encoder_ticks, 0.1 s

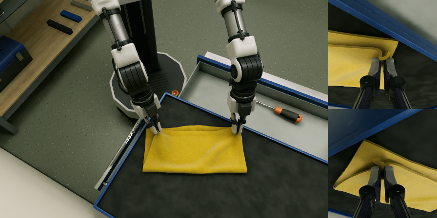R joints 123 -16 71 20 -30 -18, 735 -82 1005, 36 12 -93, -31 95 0, 4. L joints 110 -5 43 7 -44 -12, 816 169 1004, 37 -9 -93, 24 97 0, 4. Torso joints 700. Camera 1087 -117 1766, -47 9 -88, 28 96 -5
3444,1866,2852,2272,1710,1844,4,3294,1986,2538,2130,1544,1909,4,700

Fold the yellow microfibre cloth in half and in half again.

3442,1866,2850,2270,1710,1845,0,3289,1985,2527,2129,1538,1910,0,700
